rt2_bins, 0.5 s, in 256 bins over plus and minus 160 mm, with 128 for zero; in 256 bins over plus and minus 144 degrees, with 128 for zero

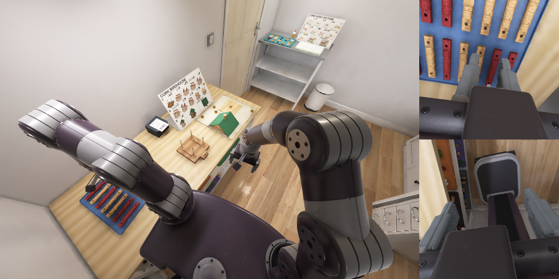R 348 33 251, 0 0 -100, 0 -100 0, 94. L 49 545 169, 1 -1 -100, -2 -100 1, 28. Base. Head 26 55. Camera 6 35 889, 52 25 -82, 44 -90 0

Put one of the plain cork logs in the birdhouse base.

0 128 128 128 128 128 128 0 57 138 65 128 128 127 179 128 128 128 128 128
